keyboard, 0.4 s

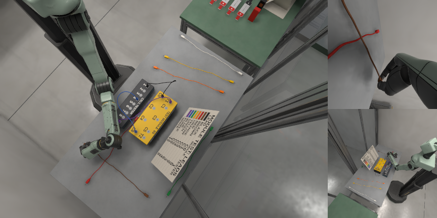R -468 1240 48, -62 68 39, -59 -7 -81, 0, tips 18 44 148, 21 70 151, 8 53 76, -14 50 67. Base. Camera 1289, 0 98 22, 100 0 0

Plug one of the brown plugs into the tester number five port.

> a12 r49 w22 k11 q2 l8 thumb 2 10 -6 index 2 -9 -7 ring 0 1 0
